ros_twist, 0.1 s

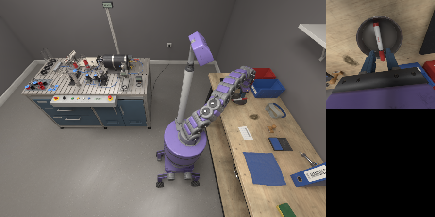R 572 382 98, 19 -1 -98, 4 100 0, 32. Base. Camera -200 -539 1094, 2 61 -79, 100 -3 1

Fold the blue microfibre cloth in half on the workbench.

twist: {linear: {x: 0.001, y: 0.002, z: 0.092}, angular: {x: 0.00, y: 0.00, z: 0.00}}
gripper: {position: 0.032}
cmd_vel: {linear: {x: 0.000, y: 0.000}, angular: {z: 0.00}}
